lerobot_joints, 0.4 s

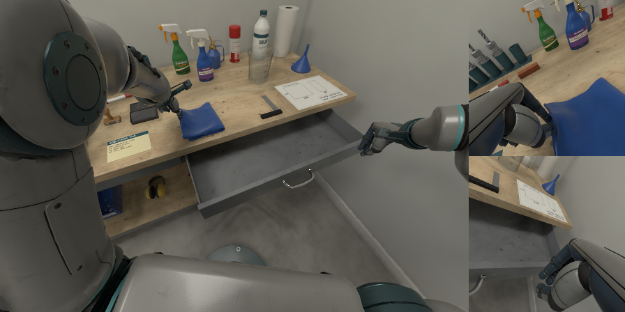R joints 151 98 52 127 41 102 -172, 458 -357 230, 0 -1 -100, 98 -18 0, 5, tips 15 38 122, 21 58 122, 4 58 123, -12 58 120, -27 60 108. L joints 159 -13 -14 110 28 -17 20, 589 270 208, 13 -16 -98, -81 -59 -1, 0, tips 17 -46 122, 16 -61 122, 6 -37 82, -8 -28 64, -17 -31 56. Torso joints 710. Camera 123 7 609, 58 6 -81, 10 -100 0
{"right_j1.pos": 150.9, "right_j2.pos": 98.3, "right_j3.pos": 51.8, "right_j4.pos": 127.5, "right_j5.pos": 41.0, "right_j6.pos": 102.1, "right_j7.pos": -171.9, "right_grip.pos": 5, "right_thumb_x.pos": 14.9, "right_thumb_y.pos": 37.6, "right_thumb_z.pos": 121.8, "right_index_x.pos": 20.7, "right_index_y.pos": 57.6, "right_index_z.pos": 121.7, "right_middle_x.pos": 4.1, "right_middle_y.pos": 57.7, "right_middle_z.pos": 122.9, "right_ring_x.pos": -12.5, "right_ring_y.pos": 58.0, "right_ring_z.pos": 119.9, "right_little_x.pos": -27.5, "right_little_y.pos": 59.7, "right_little_z.pos": 107.8, "left_j1.pos": 158.7, "left_j2.pos": -12.7, "left_j3.pos": -14.4, "left_j4.pos": 110.0, "left_j5.pos": 27.9, "left_j6.pos": -16.6, "left_j7.pos": 19.8, "left_grip.pos": 0, "left_thumb_x.pos": 17.1, "left_thumb_y.pos": -45.8, "left_thumb_z.pos": 121.6, "left_index_x.pos": 16.0, "left_index_y.pos": -60.9, "left_index_z.pos": 122.0, "left_middle_x.pos": 6.4, "left_middle_y.pos": -37.0, "left_middle_z.pos": 81.7, "left_ring_x.pos": -7.7, "left_ring_y.pos": -28.5, "left_ring_z.pos": 64.1, "left_little_x.pos": -17.1, "left_little_y.pos": -31.0, "left_little_z.pos": 56.4, "t1.pos": 710.0}

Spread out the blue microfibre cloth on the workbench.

{"right_j1.pos": 151.0, "right_j2.pos": 98.2, "right_j3.pos": 51.8, "right_j4.pos": 127.5, "right_j5.pos": 41.0, "right_j6.pos": 102.2, "right_j7.pos": -171.9, "right_grip.pos": 5, "right_thumb_x.pos": 15.2, "right_thumb_y.pos": 38.0, "right_thumb_z.pos": 122.2, "right_index_x.pos": 20.7, "right_index_y.pos": 57.5, "right_index_z.pos": 122.1, "right_middle_x.pos": 4.1, "right_middle_y.pos": 57.7, "right_middle_z.pos": 122.9, "right_ring_x.pos": -12.5, "right_ring_y.pos": 57.9, "right_ring_z.pos": 119.9, "right_little_x.pos": -27.4, "right_little_y.pos": 59.6, "right_little_z.pos": 107.8, "left_j1.pos": 157.0, "left_j2.pos": -13.7, "left_j3.pos": -12.8, "left_j4.pos": 110.9, "left_j5.pos": 28.2, "left_j6.pos": -13.6, "left_j7.pos": 20.1, "left_grip.pos": 0, "left_thumb_x.pos": 20.0, "left_thumb_y.pos": -74.1, "left_thumb_z.pos": 104.7, "left_index_x.pos": 20.9, "left_index_y.pos": -33.9, "left_index_z.pos": 111.0, "left_middle_x.pos": 6.2, "left_middle_y.pos": -36.0, "left_middle_z.pos": 76.8, "left_ring_x.pos": -8.0, "left_ring_y.pos": -28.5, "left_ring_z.pos": 62.9, "left_little_x.pos": -15.9, "left_little_y.pos": -31.4, "left_little_z.pos": 56.9, "t1.pos": 710.0}
